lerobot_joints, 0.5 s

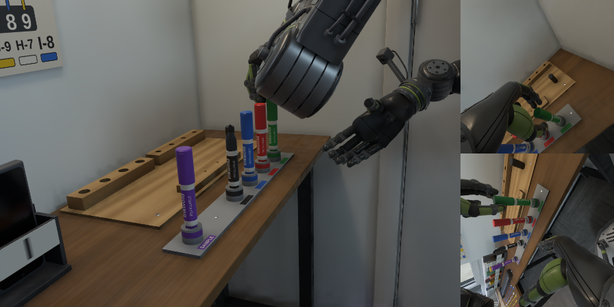R joints -22 11 -36 111 49 -38 77, 233 113 843, -6 100 8, 61 10 -79, 96, tips 15 -12 123, 21 106 124, 4 106 125, -13 107 122, -28 104 102. L joints 24 25 -51 122 -1 -102 65, 410 112 879, 1 3 -100, -97 -24 -1, 36, tips 15 -21 124, 24 -72 125, 6 -72 126, -10 -40 66, -21 -39 59. Torso joints 477. Camera -161 775 1045, 70 -65 -30, -70 -71 -6
{"right_j1.pos": -22.1, "right_j2.pos": 10.9, "right_j3.pos": -35.6, "right_j4.pos": 110.8, "right_j5.pos": 48.8, "right_j6.pos": -37.6, "right_j7.pos": 76.6, "right_grip.pos": 100, "right_thumb_x.pos": 15.0, "right_thumb_y.pos": -12.0, "right_thumb_z.pos": 123.1, "right_index_x.pos": 21.1, "right_index_y.pos": 105.7, "right_index_z.pos": 124.2, "right_middle_x.pos": 4.0, "right_middle_y.pos": 106.2, "right_middle_z.pos": 125.3, "right_ring_x.pos": -12.5, "right_ring_y.pos": 106.7, "right_ring_z.pos": 121.6, "right_little_x.pos": -28.1, "right_little_y.pos": 104.4, "right_little_z.pos": 102.2, "left_j1.pos": 24.1, "left_j2.pos": 24.7, "left_j3.pos": -51.3, "left_j4.pos": 121.8, "left_j5.pos": -0.6, "left_j6.pos": -102.4, "left_j7.pos": 65.1, "left_grip.pos": 38, "left_thumb_x.pos": 14.8, "left_thumb_y.pos": -20.8, "left_thumb_z.pos": 124.5, "left_index_x.pos": 23.5, "left_index_y.pos": -72.1, "left_index_z.pos": 125.0, "left_middle_x.pos": 6.4, "left_middle_y.pos": -72.5, "left_middle_z.pos": 125.7, "left_ring_x.pos": -9.8, "left_ring_y.pos": -39.9, "left_ring_z.pos": 66.1, "left_little_x.pos": -20.9, "left_little_y.pos": -38.9, "left_little_z.pos": 59.5, "t1.pos": 477.5}

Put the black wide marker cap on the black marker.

{"right_j1.pos": -22.1, "right_j2.pos": 10.9, "right_j3.pos": -35.6, "right_j4.pos": 110.8, "right_j5.pos": 48.8, "right_j6.pos": -37.7, "right_j7.pos": 76.6, "right_grip.pos": 100, "right_thumb_x.pos": 14.9, "right_thumb_y.pos": -11.9, "right_thumb_z.pos": 123.1, "right_index_x.pos": 21.1, "right_index_y.pos": 105.6, "right_index_z.pos": 124.3, "right_middle_x.pos": 3.9, "right_middle_y.pos": 106.2, "right_middle_z.pos": 125.3, "right_ring_x.pos": -12.6, "right_ring_y.pos": 106.7, "right_ring_z.pos": 121.6, "right_little_x.pos": -28.2, "right_little_y.pos": 104.3, "right_little_z.pos": 102.2, "left_j1.pos": 27.7, "left_j2.pos": 23.2, "left_j3.pos": -49.0, "left_j4.pos": 122.7, "left_j5.pos": 2.3, "left_j6.pos": -106.2, "left_j7.pos": 62.2, "left_grip.pos": 38, "left_thumb_x.pos": 15.0, "left_thumb_y.pos": -20.2, "left_thumb_z.pos": 124.4, "left_index_x.pos": 23.6, "left_index_y.pos": -72.0, "left_index_z.pos": 125.1, "left_middle_x.pos": 6.4, "left_middle_y.pos": -72.4, "left_middle_z.pos": 125.7, "left_ring_x.pos": -9.8, "left_ring_y.pos": -40.2, "left_ring_z.pos": 65.6, "left_little_x.pos": -20.8, "left_little_y.pos": -39.6, "left_little_z.pos": 58.7, "t1.pos": 477.5}
